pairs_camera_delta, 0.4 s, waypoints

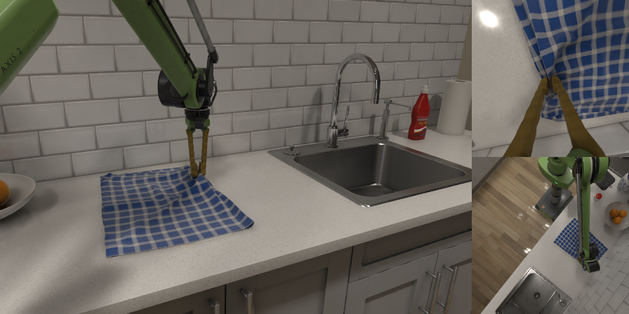R -109 41 1095, -2 94 33, -92 11 -36, 2. Camera 1352, 1 -94 -33

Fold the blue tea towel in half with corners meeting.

position x=+20 y=-25 z=+12 rotation rx=+0.1 ry=+0.1 rz=-0.2 grip=+3
